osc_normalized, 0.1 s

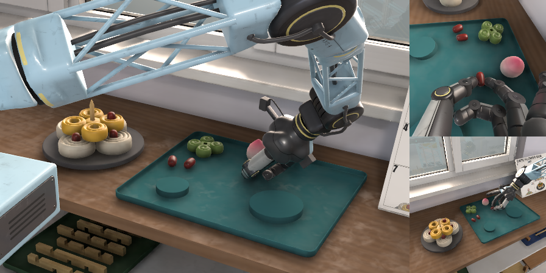R 722 -255 29, 22 62 -75, 94 -34 0, 14, tips 0 -12 176, 30 125 156, 0 25 180, -30 -25 119. Camera -548 -597 716, 85 31 -42, 35 -94 2

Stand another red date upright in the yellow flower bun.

[0.000, 0.000, 0.000, 0.000, 0.000, 0.000, 0.99, 0.000, 0.000, 0.000, 0.000, 0.000, 0.000, 0.000, 0.000, 0.000, 0.000, 0.000, 0.000]
